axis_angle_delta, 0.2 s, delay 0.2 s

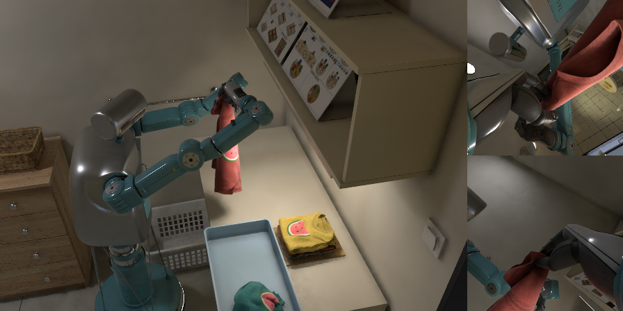R 496 -42 605, -32 76 -57, -22 52 82, 0, tips 15 38 125, 20 52 126, 5 51 125. L 529 -7 513, 14 -99 0, 99 14 0, 38, tips 15 -21 124, 21 -73 126, 4 -73 126. Base. Camera 289 -1435 1378, 14 79 -60, 98 -19 -3

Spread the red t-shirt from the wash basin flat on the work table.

right position: 0.0 0.0 0.0; thumb: 0.1 1.9 -0.7; index: -0.1 -1.3 -0.5; middle: 0.0 -0.5 -0.3
left position: -0.2 -0.1 0.1; gripper: 3.0; thumb: 0.0 -0.7 -0.1; index: 0.0 0.6 -0.1; middle: 0.0 0.3 -0.1
